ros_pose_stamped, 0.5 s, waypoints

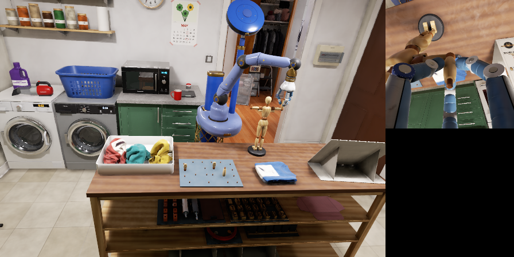R 400 323 380, -1 -3 -100, 73 68 -3, 20, tips 0 -17 146, 15 10 146, -16 10 146. Base. Camera 1718 -512 860, -88 17 -44, 15 99 7
pose: {position: {x: 0.3999, y: 0.3227, z: 0.3802}, orientation: {x: -0.400, y: -0.917, z: 0.015, w: 0.001}}
gripper: {position: 0.0199}
thumb: {thumb_x: 0.0000, thumb_y: -0.0173, thumb_z: 0.1461}
index: {index_x: 0.0154, index_y: 0.0096, index_z: 0.1463}
middle: {middle_x: -0.0156, middle_y: 0.0097, middle_z: 0.1464}
base: {forward: 0.0000, left: 0.0000, turn_left: 0.000}

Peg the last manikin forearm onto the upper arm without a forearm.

pose: {position: {x: 0.3999, y: 0.3223, z: 0.3840}, orientation: {x: -0.400, y: -0.917, z: 0.015, w: 0.001}}
gripper: {position: 0.0286}
thumb: {thumb_x: 0.0000, thumb_y: -0.0215, thumb_z: 0.1461}
index: {index_x: 0.0188, index_y: 0.0113, index_z: 0.1463}
middle: {middle_x: -0.0187, middle_y: 0.0113, middle_z: 0.1464}
base: {forward: 0.0002, left: 0.0000, turn_left: 0.000}
